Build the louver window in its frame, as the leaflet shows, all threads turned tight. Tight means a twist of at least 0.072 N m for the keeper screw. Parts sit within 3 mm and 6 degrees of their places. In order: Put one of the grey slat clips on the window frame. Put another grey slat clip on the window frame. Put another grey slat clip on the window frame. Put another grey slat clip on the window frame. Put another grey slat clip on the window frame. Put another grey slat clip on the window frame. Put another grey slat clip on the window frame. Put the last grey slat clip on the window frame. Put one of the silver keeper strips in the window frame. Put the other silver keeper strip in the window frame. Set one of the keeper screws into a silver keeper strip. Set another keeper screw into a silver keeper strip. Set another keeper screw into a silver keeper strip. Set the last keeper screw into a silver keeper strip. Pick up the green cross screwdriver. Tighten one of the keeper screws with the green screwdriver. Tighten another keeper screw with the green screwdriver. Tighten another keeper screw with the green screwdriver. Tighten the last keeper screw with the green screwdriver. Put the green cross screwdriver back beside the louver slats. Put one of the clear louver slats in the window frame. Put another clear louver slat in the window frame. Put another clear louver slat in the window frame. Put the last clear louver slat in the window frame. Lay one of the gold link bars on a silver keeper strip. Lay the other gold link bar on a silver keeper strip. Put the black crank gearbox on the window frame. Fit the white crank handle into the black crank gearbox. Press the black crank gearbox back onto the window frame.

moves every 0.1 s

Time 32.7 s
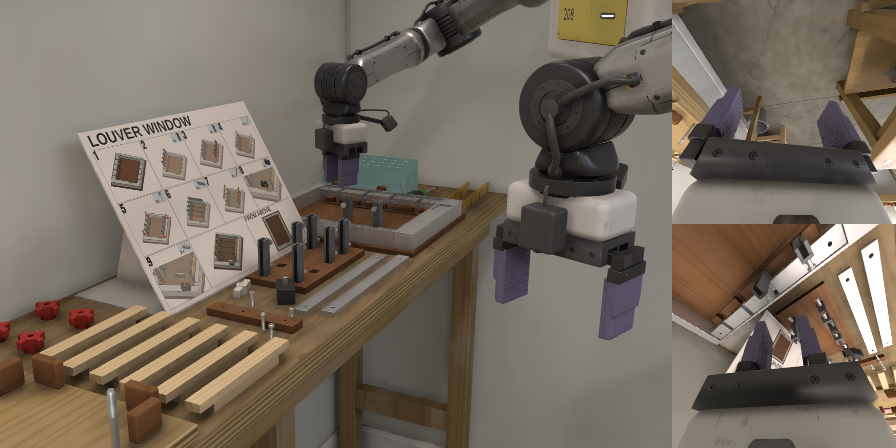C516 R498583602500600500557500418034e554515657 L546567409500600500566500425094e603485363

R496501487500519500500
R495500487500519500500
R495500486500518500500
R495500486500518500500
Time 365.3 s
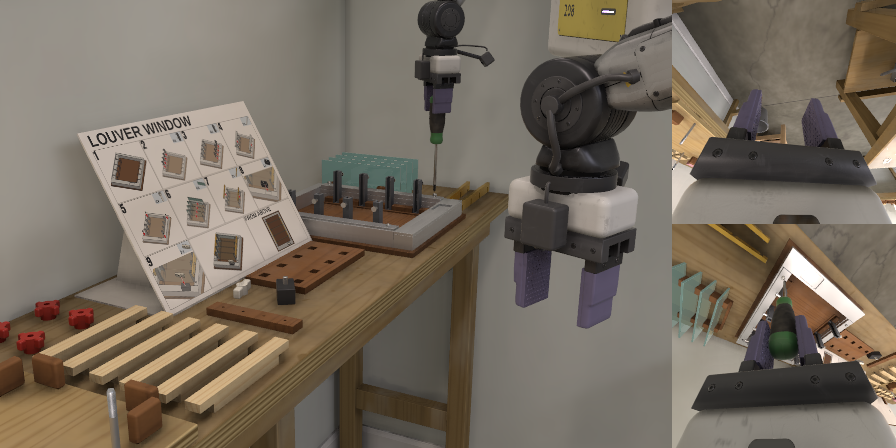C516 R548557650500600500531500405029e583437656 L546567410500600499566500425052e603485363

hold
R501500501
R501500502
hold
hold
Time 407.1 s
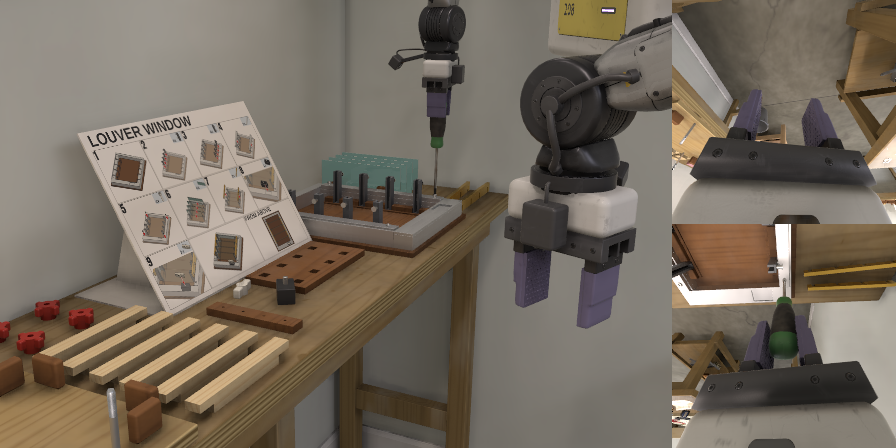C516 R549559651499600500534500594029e556431647 L546567410500600499566500425052e603484363

R500502500
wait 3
R500502500
hold
R500503500
hold
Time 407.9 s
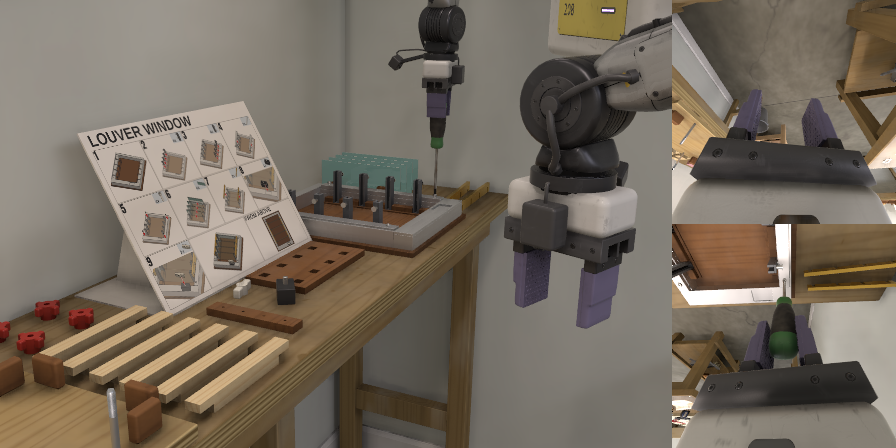C516 R549559651499600500534500594029e556432647 L546567410500600499566500425052e603484363

R500503500500505500500
R500503500500513500500
R500503500500519500500
R500503500500521500500
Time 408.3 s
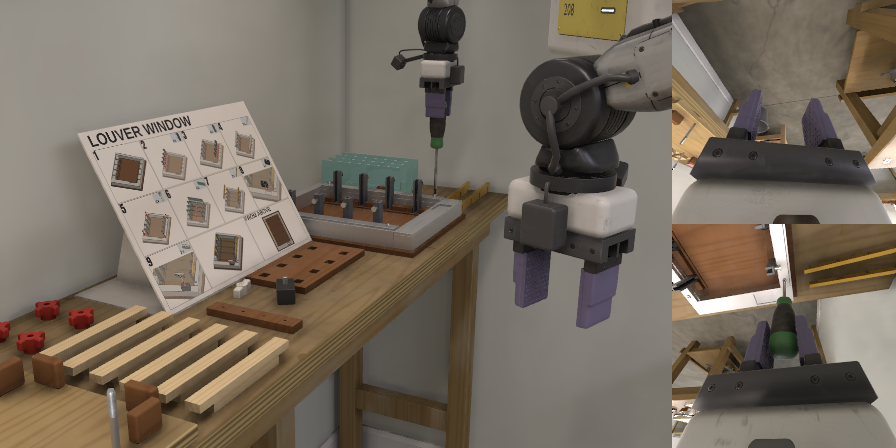C516 R549559651499600500545500589029e556432648 L546567410500600499566500425052e603484363

R500503500500522500500
R500503500500522500500
R500503500500521500500
R500503500500521500500
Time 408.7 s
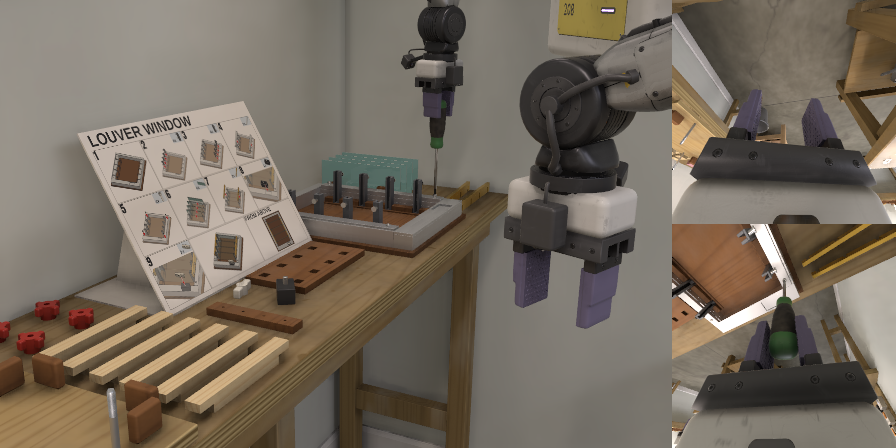C516 R549559651499600500573500568029e559432649 L546567410500600500566500425052e603484363

R500502500500522500500
R500502500500522500500
R500503500500522500500
R500503500500521500500
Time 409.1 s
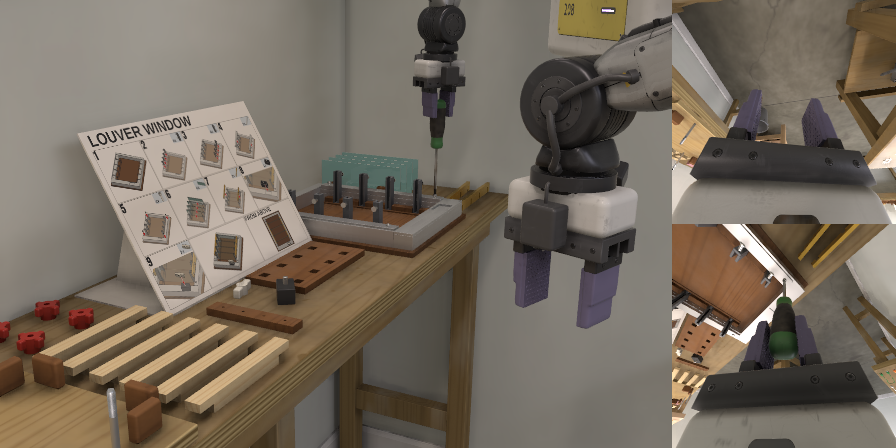C516 R549559651500600500589500546029e564433651 L546567410500600499566500425052e603484363

R500500500500516500500
R500498500500506500500
R500498500500498500500
R500498500500495500500
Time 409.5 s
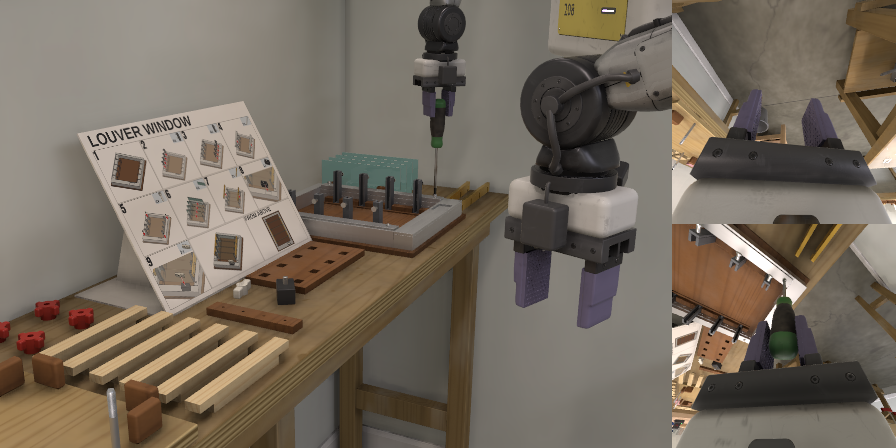C516 R549559651500600500595500531029e566433651 L546567410500600499566500425052e603484363

R500499499500496500500
hold
R500500500
hold
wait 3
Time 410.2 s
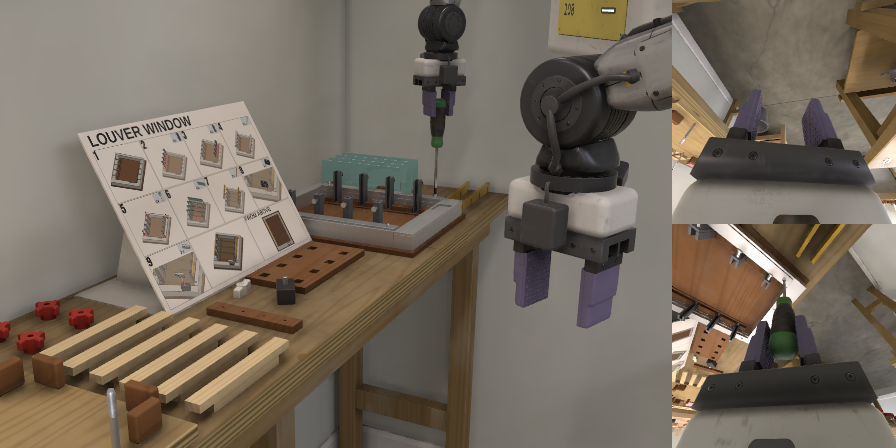C516 R549559651500600500594500535029e565432651 L546567410500600499566500425052e603484363

R500502500
R500503500
R500503500
R500503500500506500500
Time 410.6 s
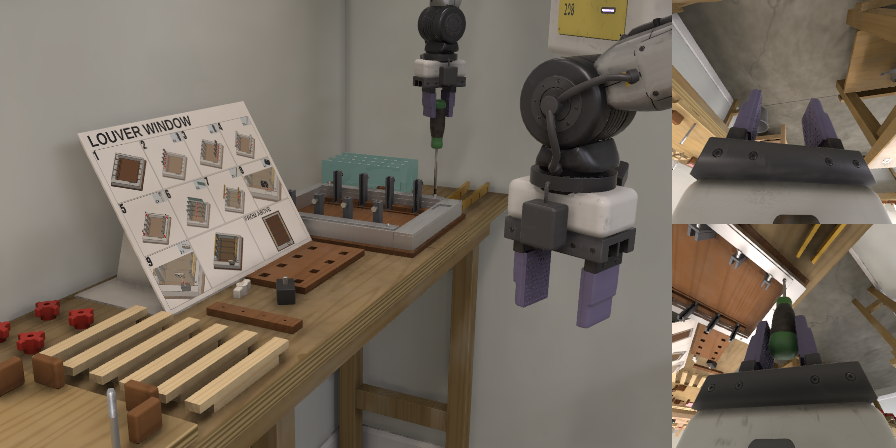C516 R549559651500600500594500535029e566433652 L546567410500600499566500425052e603484363

R500503500500516500500
R502502500500528501500
R502502500500538501500
R500502500500543500500
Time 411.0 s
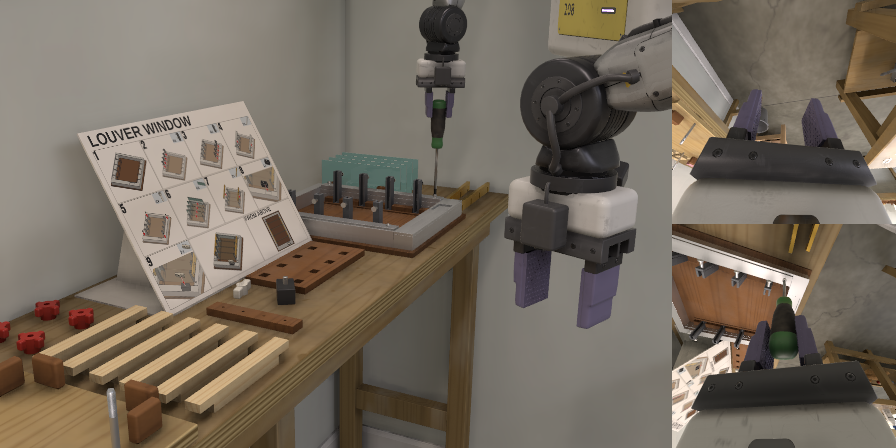C516 R549559651499600501600501490029e572435654 L546567410500600499566500425052e603484363

R501502501499545500500
R501503502499545500500
R501502500500545500500
R500502500500545499500
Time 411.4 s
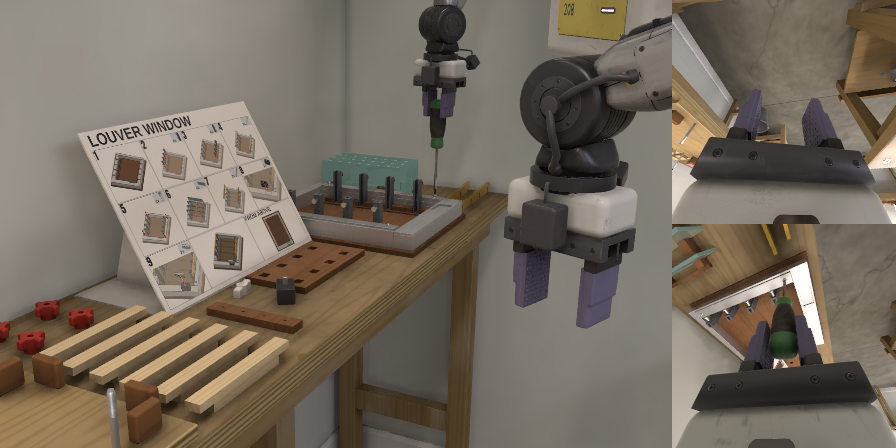C516 R549559651499600501573501431029e578437656 L546567410500600499566500425052e603484363

R501502500500545500500
R501503500500545500500
R501503500500545500500
R502502502499545500500
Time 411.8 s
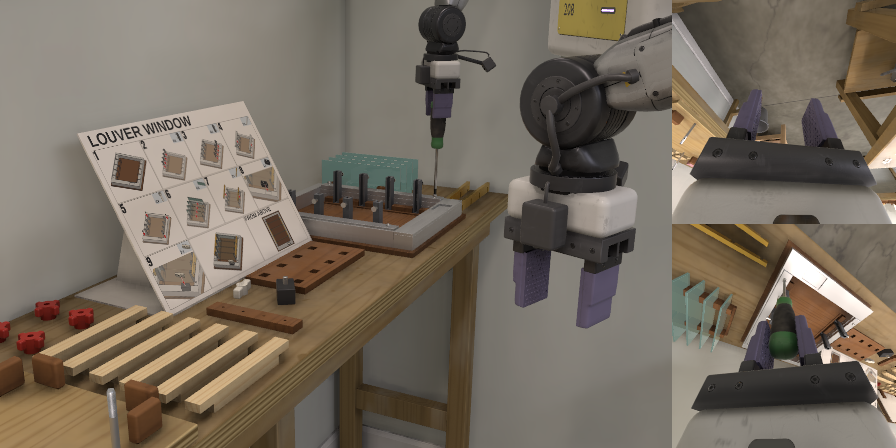C516 R549559651500600500516500401029e582439657 L546567410500600499566500425052e603484363

R502502502499545500500
R502503500500545500500
R501503498501545499500
R501502500500545499500
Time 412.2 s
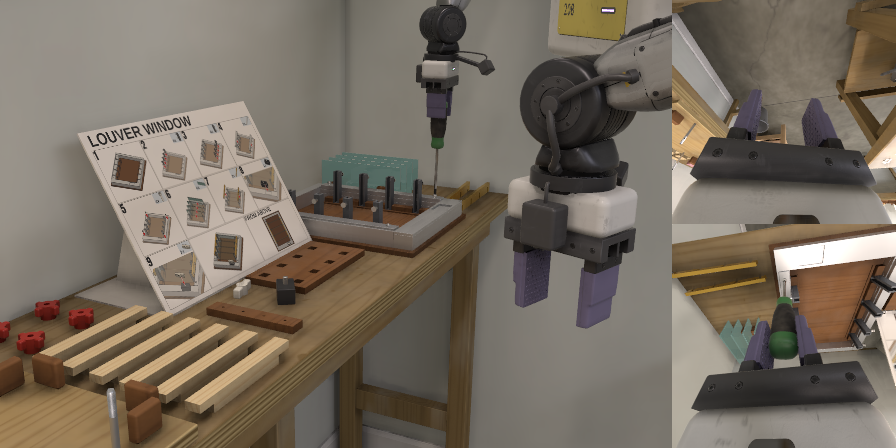C516 R549559651500600500452500412029e586440658 L546567410500600499566500425052e603484363

R502502499500545500500
R502502499500545500500
R501503499500545499500
R501503501499545499500
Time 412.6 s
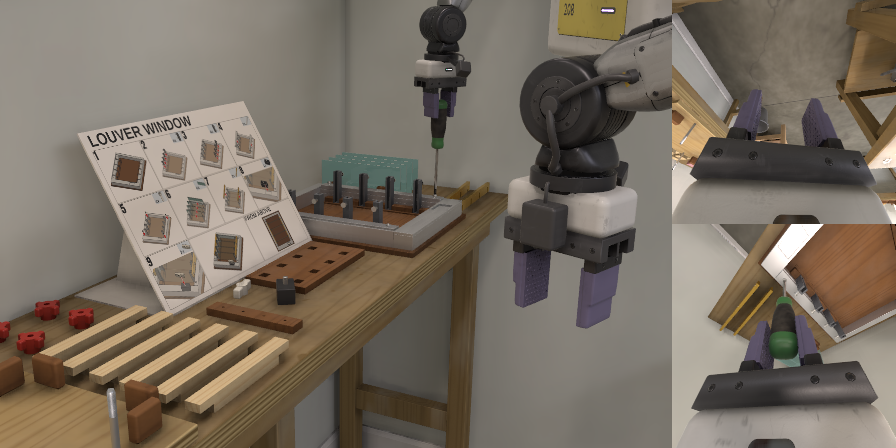C516 R549559651499600500408499460029e589442659 L546567410500600499566500425052e603484363

R502503500499546500500
R502502499500545500500
R501502499500544499500
R500503499500539499500
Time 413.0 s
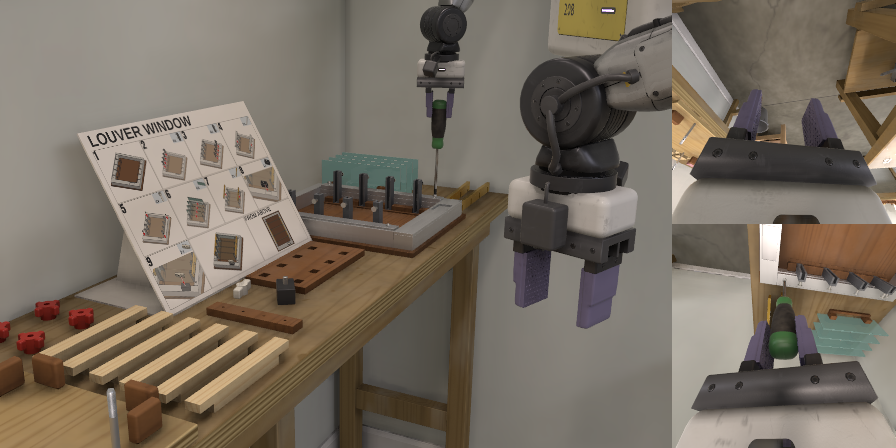C516 R549559651499600500401499516029e591443659 L546567410500600499566500425052e603484363

R502503499500531500500
R502503499500518500500
hold
hold
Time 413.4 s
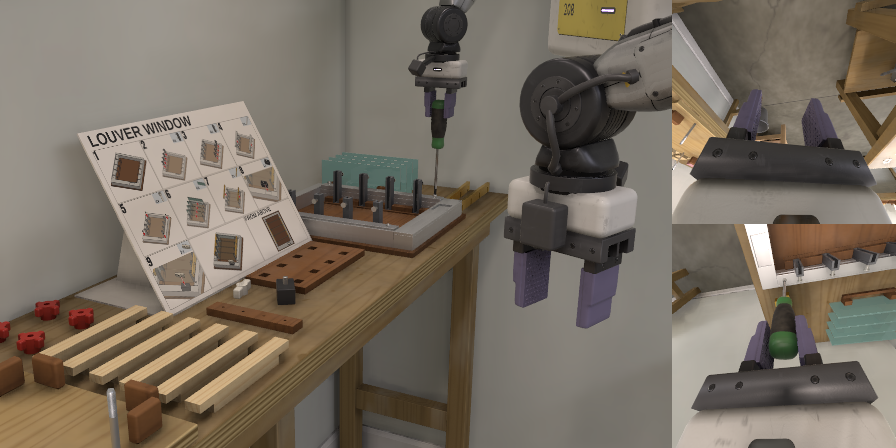C516 R550559651498600500410499544029e592444659 L546567410500600499566500425052e603484363

hold
R501501499500500499500
R499500500500500498500
R499499501499499498500
R499498501499496498500
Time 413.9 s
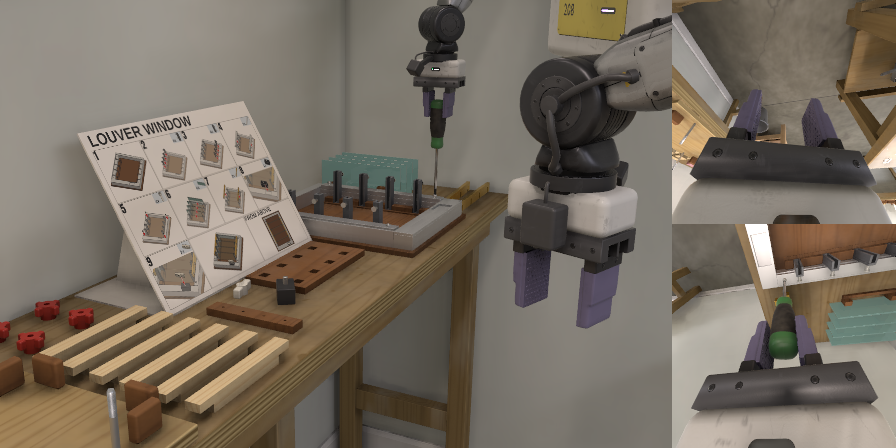C516 R549559651500600499409500542029e592444659 L546567410500600499566500425052e603484363

R500498500500487499500
R500499501500476499500
R501500501500463500500
R501500501500453500500
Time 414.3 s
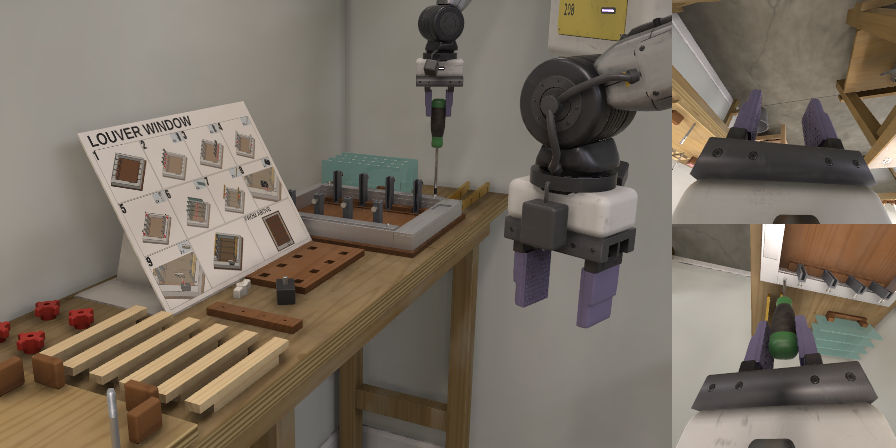C516 R549559651500600499400500501029e591443659 L546567410500600499566500425052e603484363

R499500501500448499500
R499500502500447499500
R500500501500447500500
R500500500500447500500
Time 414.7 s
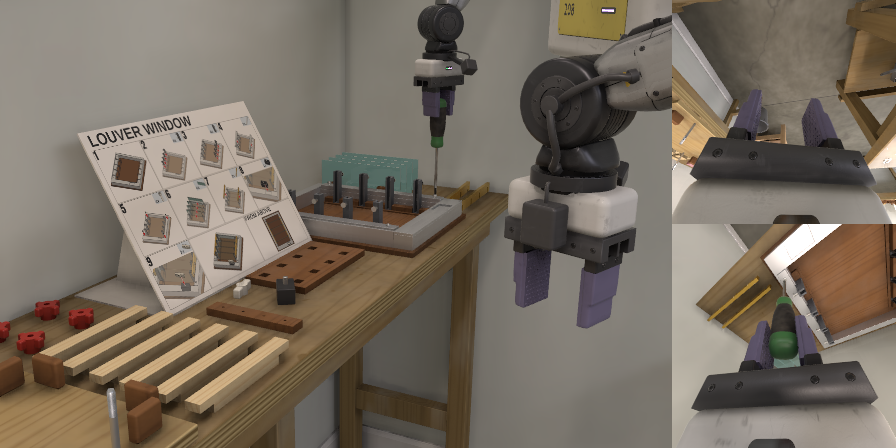C516 R549559651501600499428500431029e588441658 L546567410500600499566500425052e603484363

R500500499501446500500
R499500501500447500500e496498499
R499500501500447500500
R499500501500447500500
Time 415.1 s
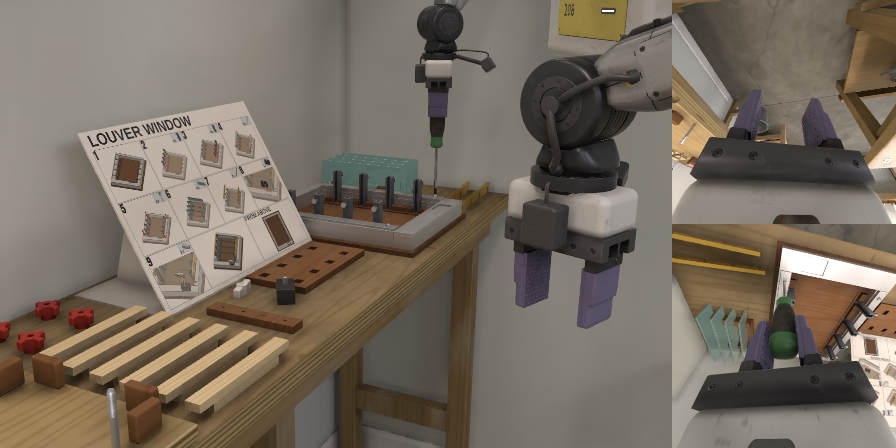C516 R549559651501600500498500400029e586440658 L546567410500600499566500425052e603484363

R498499500500447500500
R498499500500447500500
R499500500500447500500
R501500499500447501500
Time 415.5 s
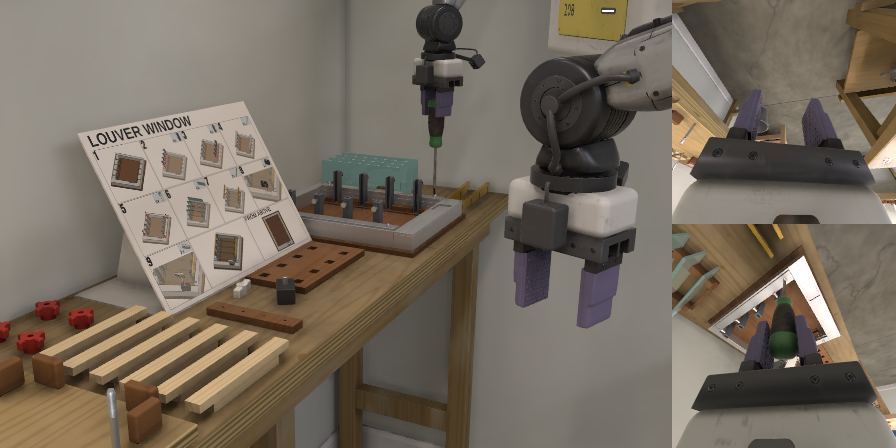C516 R548559651501600500570500428029e583439657 L546567410500600499566500425052e603484363

R501500499500447501500
R499500498500447500500e494498499
R500500499500447500500
R499500500499446500500
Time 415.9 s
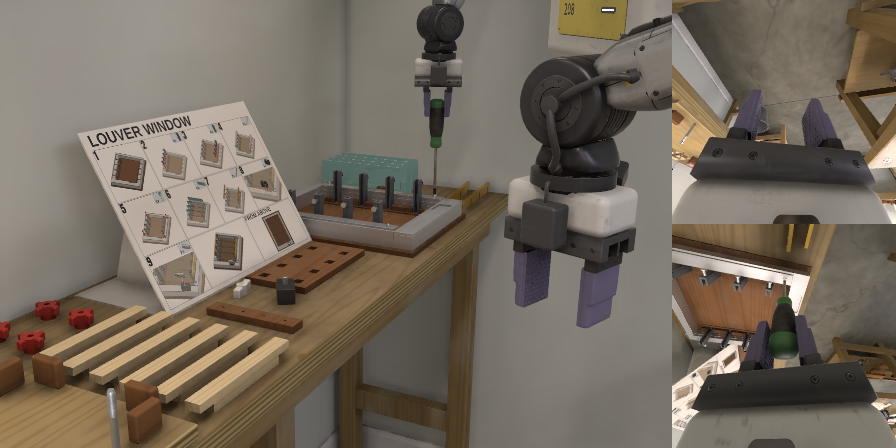C516 R548559651500600500600500499029e580437656 L546567410500600499566500425052e603484363

R499500500499446500500
R499500498500447500500
R501500498500447501500e496498498
R502500499499449501500
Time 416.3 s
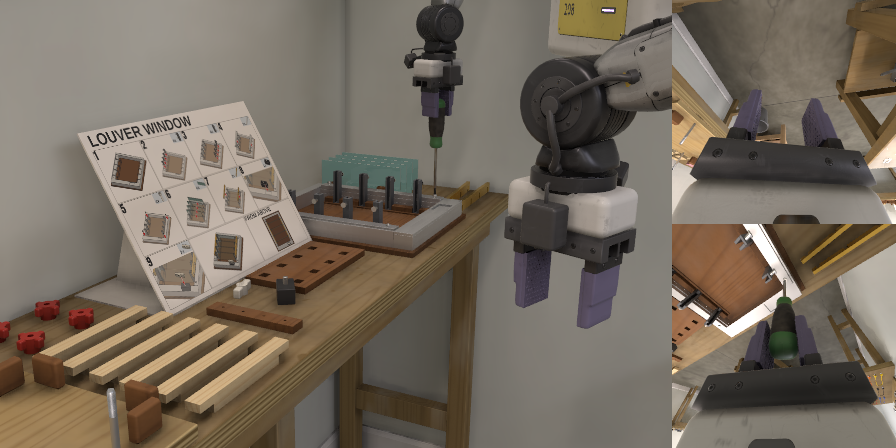C516 R548559650500600500572500570029e576436655 L546567410500600499566500425052e603484363

R501500499499458500500
R501500500499470500500
R500501500499483500500
R500502499
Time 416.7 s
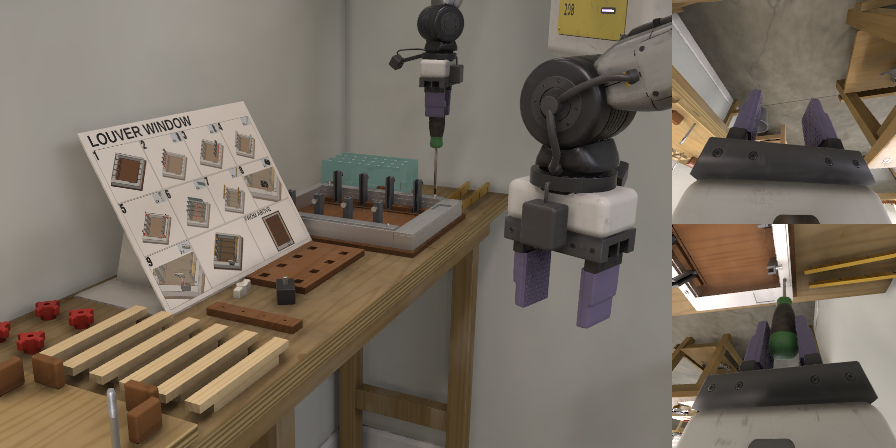C516 R548559651500600499540501592029e574435654 L546567410500600499566500425052e603484363

R500503499
R500503499
hold
hold
hold
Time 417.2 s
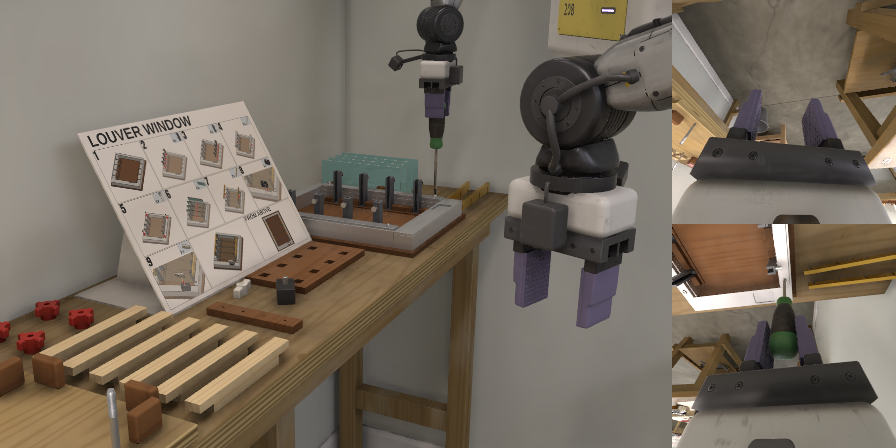C516 R548559651500600500540500592029e574436655 L546567410500600499566500425052e603484363

R500502499
R500503499499506500500
R500503498500517500500
R500503498500528500500
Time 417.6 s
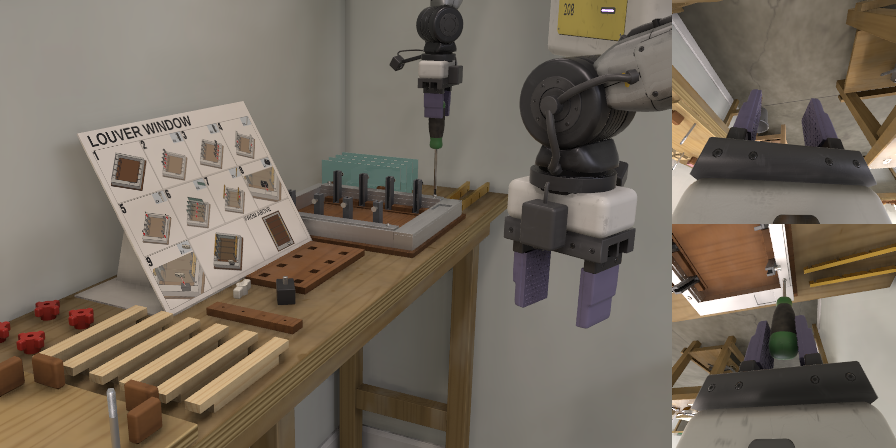C516 R548559651500600500550500587029e574436655 L546567410500600500566500425052e603484363

R499503500499538500500
R499503500499544500500
R499502499500545500500
R501502499500545501500
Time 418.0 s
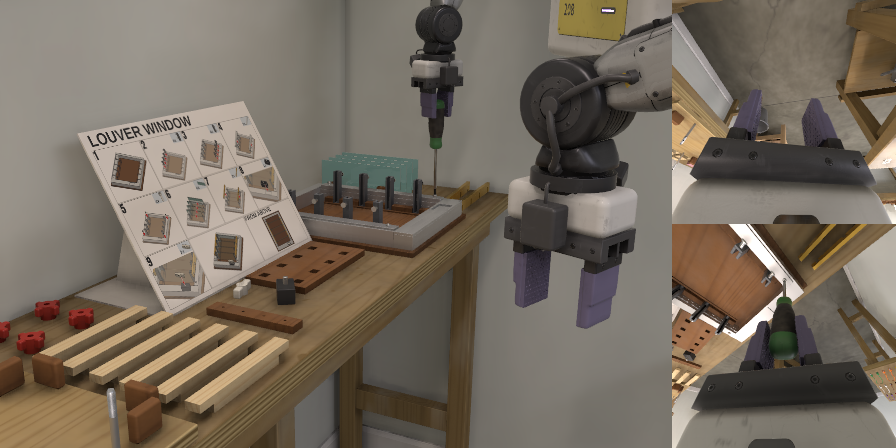C516 R548559651501600500590499544029e576437656 L546567410500600499566500425052e603484363

R500503499500546501500
R498503499500546500500
R499502501499545500500
R500502502499545501500
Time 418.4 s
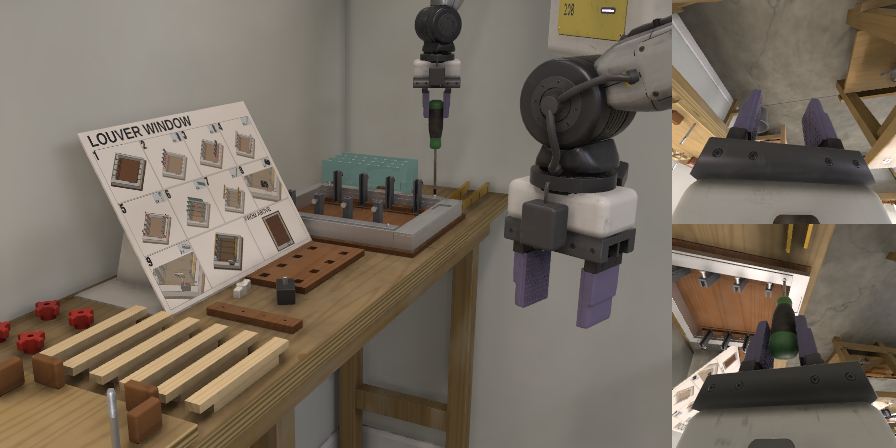C516 R548559651501600500598499480029e579438657 L546567410500600499566500425052e603484363

R500503500500545501500
R501503499501545501500
R501502499501545501500
R499502501500546500500
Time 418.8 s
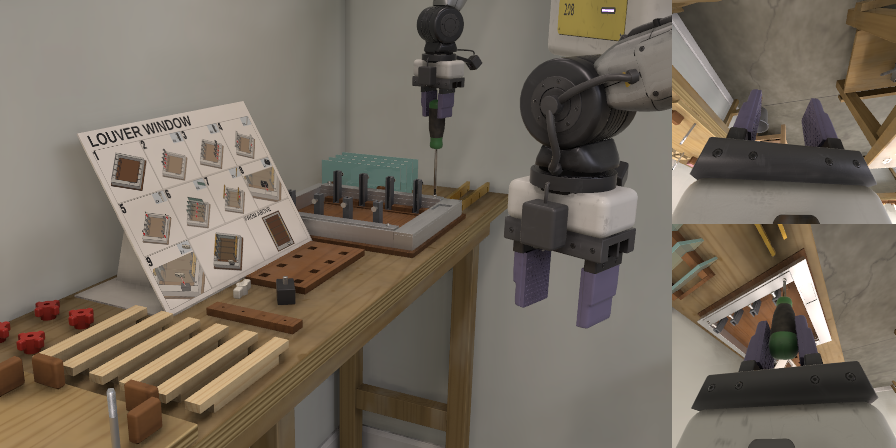C516 R548559651500600500565500424029e582439657 L546567410500600499566500425052e603484363

R499502500500546500500
R501502501500546501500
R501502501500545501500
R500503501500545500500
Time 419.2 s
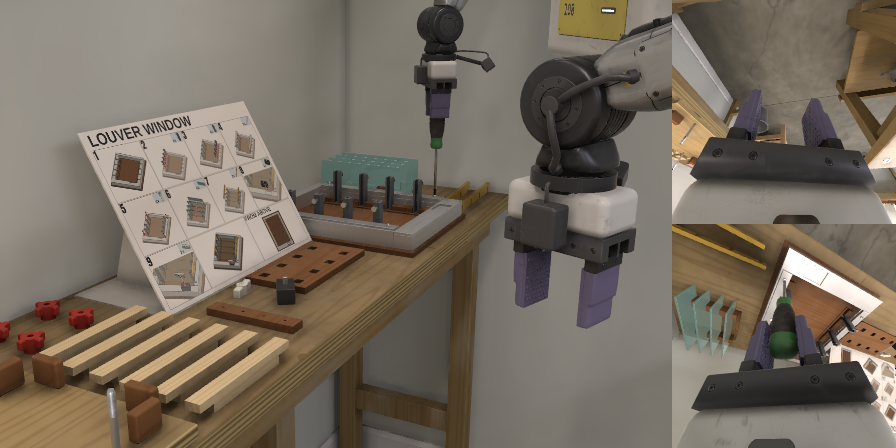C516 R548559651501600500505499400029e585440658 L546567410500600499566500425052e603484363

R500502499501545500500
R500502499501546500500
R501502501500546500500
R501502501500545500500
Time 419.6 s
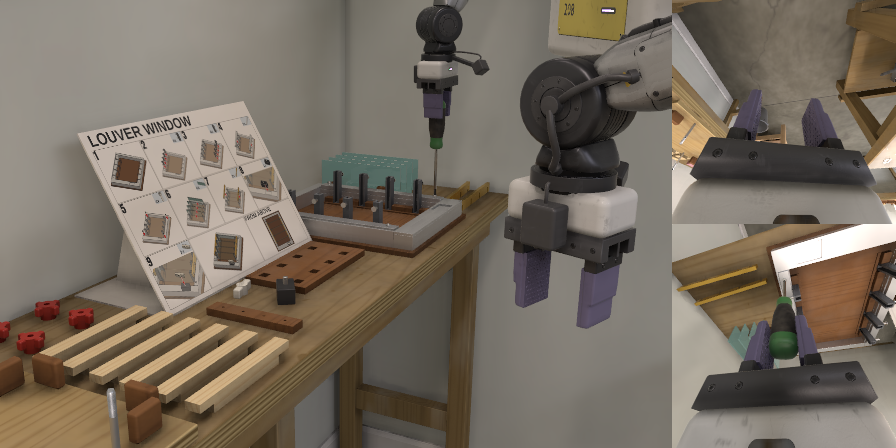C516 R548559651501600500442500418029e587442659 L546567410500600499566500425052e603484363

R501502499501545500500
R501503499501546500500
R501503500500546500500
R501502500500545500500
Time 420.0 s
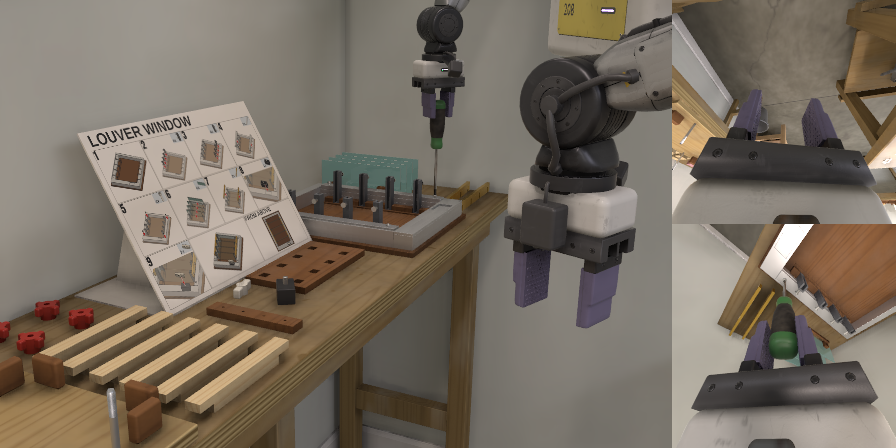C516 R549559651501600499404501471029e589443659 L546567410500600499566500425052e603484363

R501502498501545500500
R502503499500544500500
R501503499500538500500
R500503499500529499500
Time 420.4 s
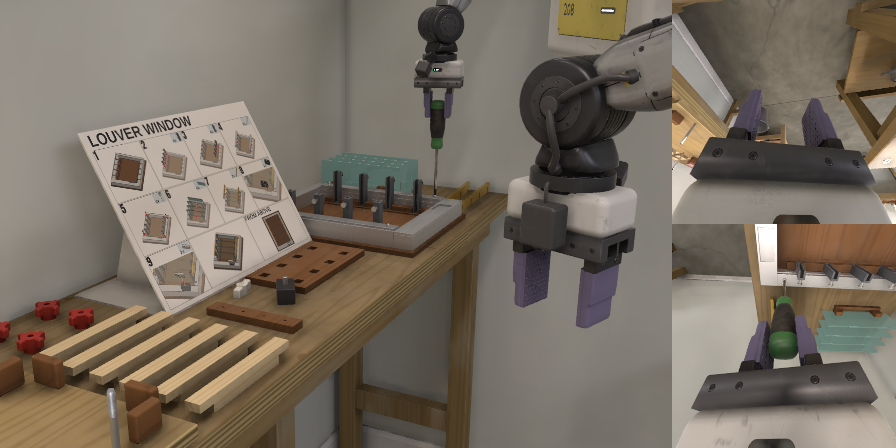C516 R549559651500600500405500531029e590444659 L546567410500600500566500425052e603484363

R500503499500516499500
hold
hold
hold
R501501499
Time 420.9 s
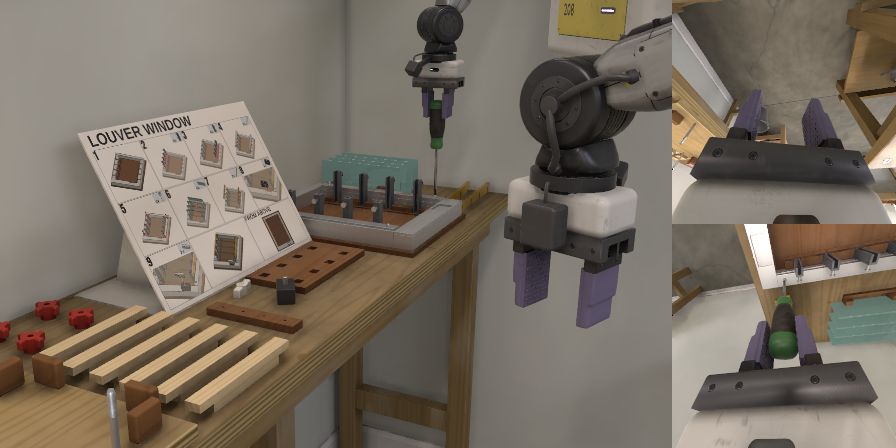C516 R549560651501600500410501544029e591444660 L546567410500600499566500425052e603484363

R501499499
R501497499500499500500
R500496501499496499500
R499497502499487499500
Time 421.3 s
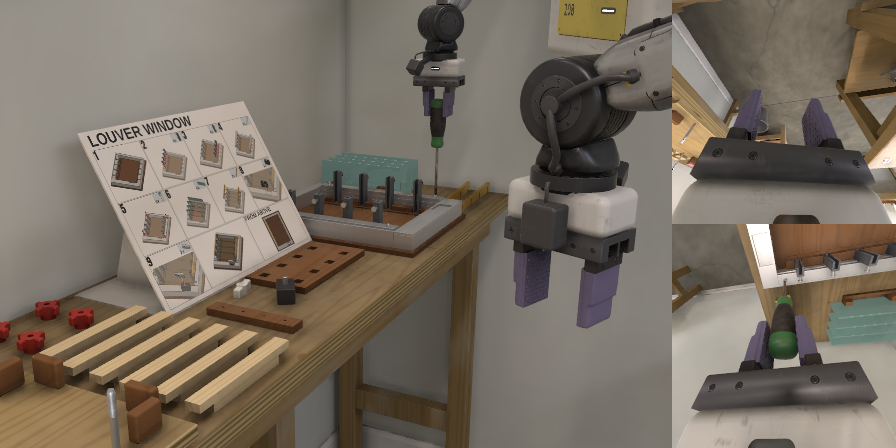C516 R549559651501600499409501542029e591443659 L546567410500600499566500425052e603484363

R499499501500477500500
R502500501500464501500
R501500500500453500500
R500500501500448500500
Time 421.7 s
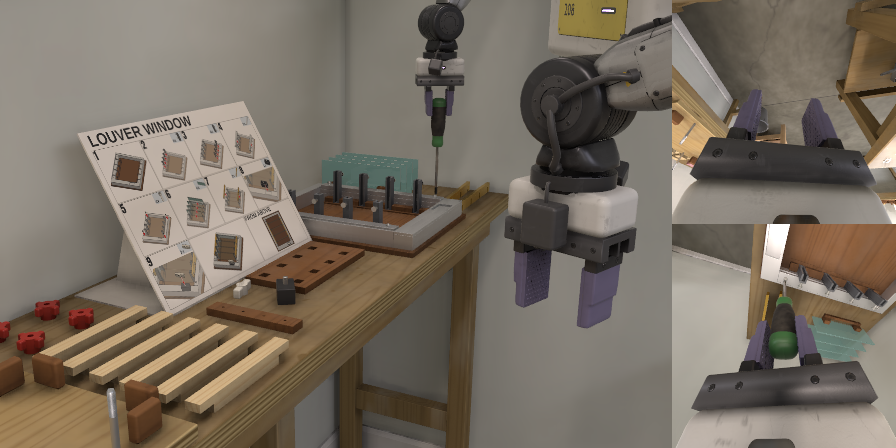C516 R549558651501600500400501503029e590442659 L546567410500600499566500425052e603484363

R499500500500447500500
R499499500500447500500
R500499500500446500500
R499499502499446500500e497497499
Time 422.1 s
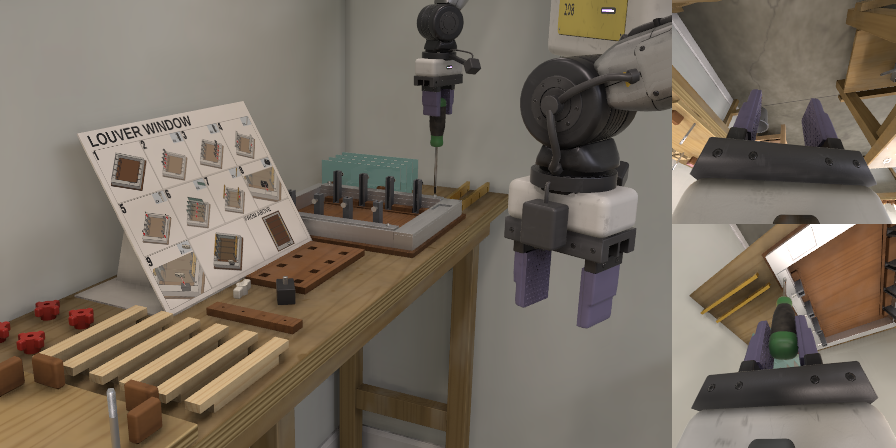C516 R549558651501600500435501424029e587440658 L546567410500600499566500425052e603484363

R499500502499447500500
R498500500500447500500
R499500499500447500500
R500500499500447500500
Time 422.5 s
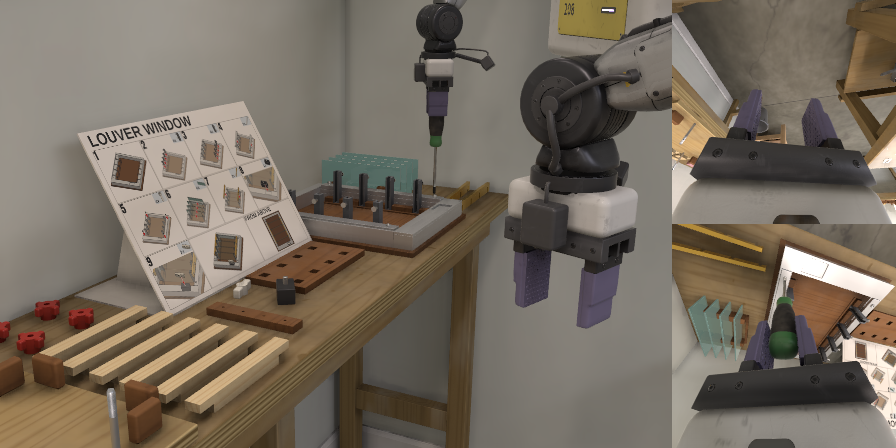C516 R548558651501600500508500400029e585439658 L546567410500600499566500425052e603484363

R501499500500447501500
R499499501499447500500
R499500501499447500500
R499500499500446500500
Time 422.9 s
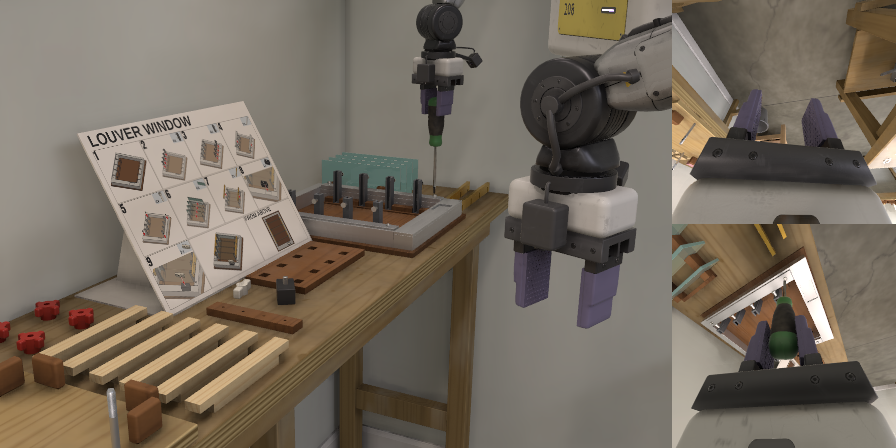C516 R548558651500600499576499435029e581438657 L546567410500600499566500425052e603484363

R500500499500446500500
R499500499500447500500
R500500499500447500500e497498499
R500499499500446500500
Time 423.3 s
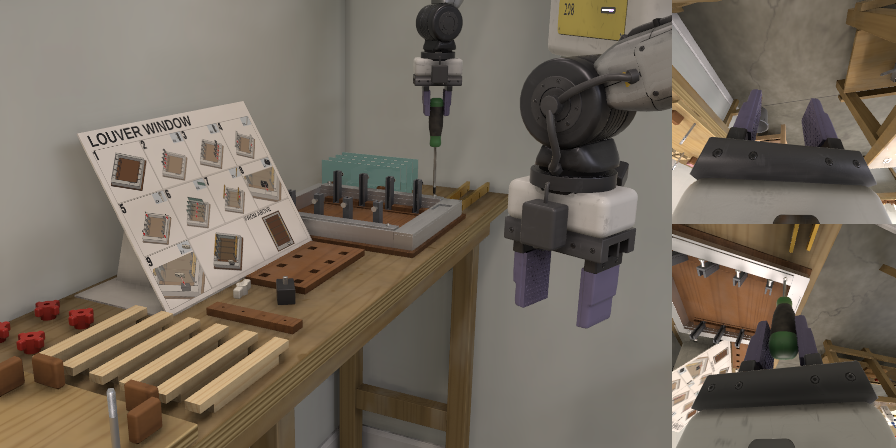C516 R548558651500600500600500498029e579437656 L546567410500600499566500425052e603484363

R500500500499447500500
R500500500499447500500
R501500501499449501500
R501500499500457500500
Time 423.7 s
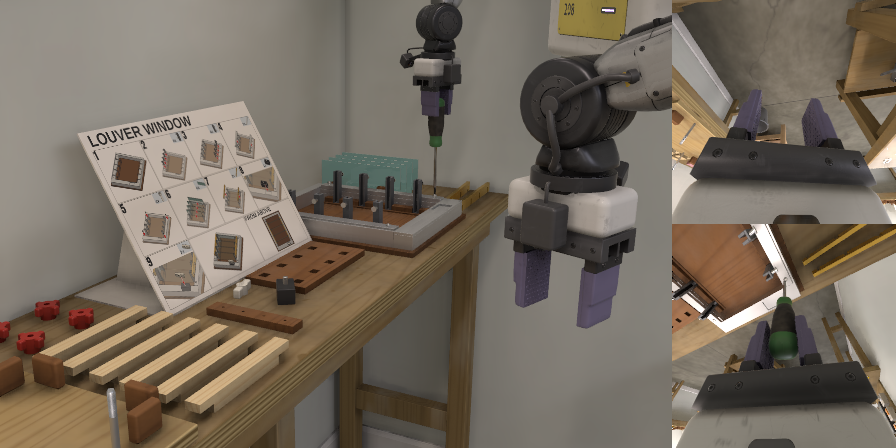C516 R548558651500600499565500576029e577436655 L546567410500600499566500425052e603484363

R500500499500469500500
R500501499500483500500
R501502500
R500503500
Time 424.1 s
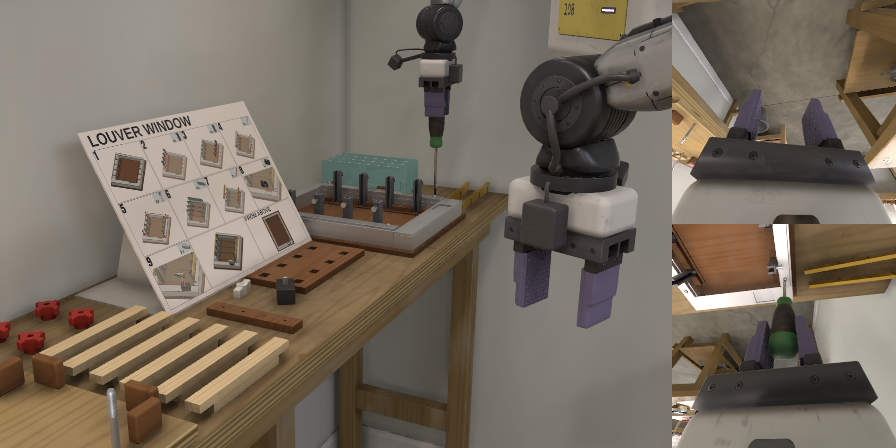C516 R548559651501600500540500591029e575436655 L546567410500600499566500425052e603484363

R500503500
R500503499
hold
hold
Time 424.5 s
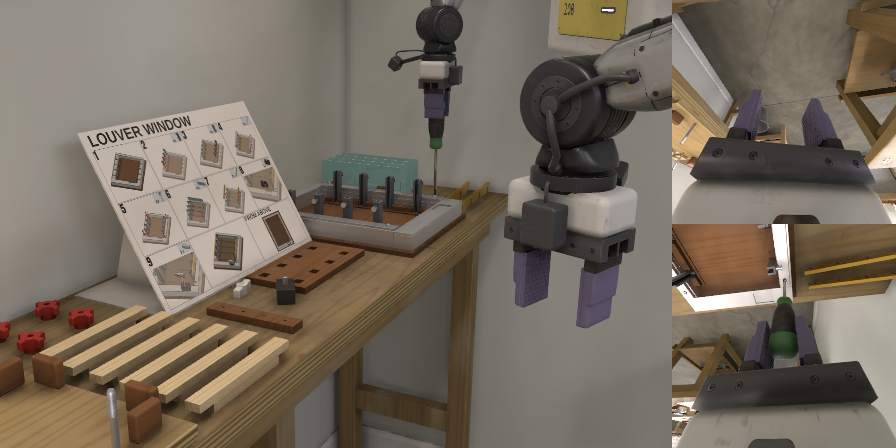C516 R548559651501600500541500591029e575436655 L546567410500600499566500425052e603484363

hold
hold
R500502500499502500500
R500502500499511500500
R500502499500522500500
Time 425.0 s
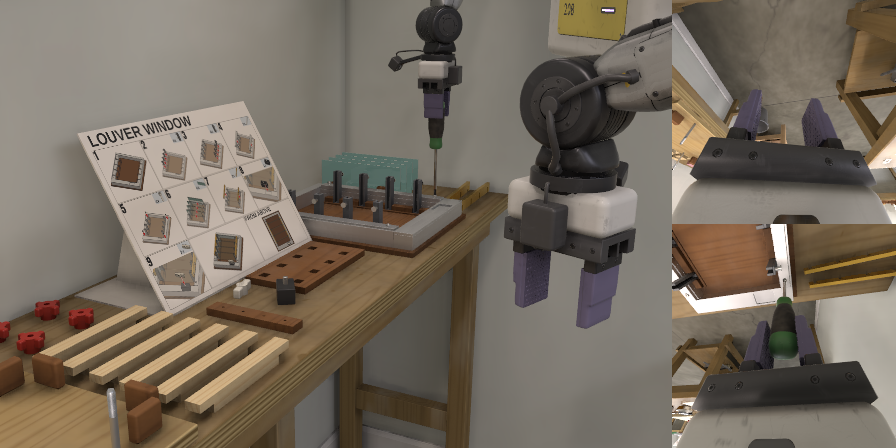C516 R548560651501600499546500589029e575437655 L546567410500600500566500425052e603484363

R500503499500533500500
R500503499500541500500
R500502499500545500500
R501502499500545501500
